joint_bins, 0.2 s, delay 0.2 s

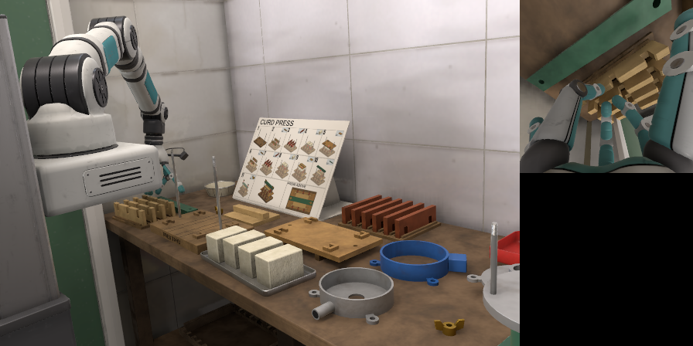R joints -48 66 60 9 61 -137, 476 519 77, -17 0 -98, -98 -1 17, 19, tips 0 -18 147, 113 -36 129, 10 14 146, -10 14 146, -113 -36 129. Torso joints 754. Base. Camera -243 -822 423, 65 73 -21, 73 -68 -9

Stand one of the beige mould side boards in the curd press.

128 131 127 128 126 128 31 128 128 128 128 128 128 128 128 128 128 128 128 128 128 128 128 128 128 128
